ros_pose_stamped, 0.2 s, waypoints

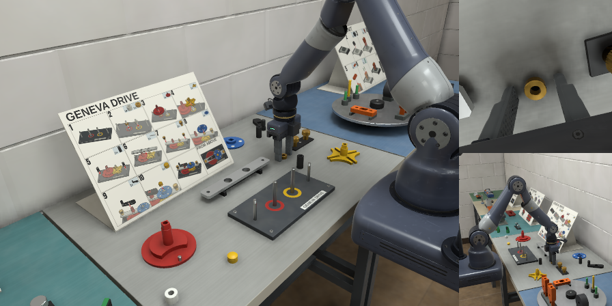R 490 -39 864, 0 -1 -100, 0 -100 1, 44. Base. Camera -114 807 1406, 63 -63 -46, -72 -69 -4
pose: {position: {x: 0.4902, y: -0.0386, z: 0.8639}, orientation: {x: 1.000, y: 0.000, z: -0.001, w: 0.004}}
gripper: {position: 0.0436}
base: {forward: 0.0000, left: 0.0000, turn_left: 0.000}

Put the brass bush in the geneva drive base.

pose: {position: {x: 0.4902, y: -0.0381, z: 0.8635}, orientation: {x: 1.000, y: 0.000, z: 0.000, w: 0.000}}
gripper: {position: 0.0053}
base: {forward: 0.0000, left: 0.0004, turn_left: 0.000}
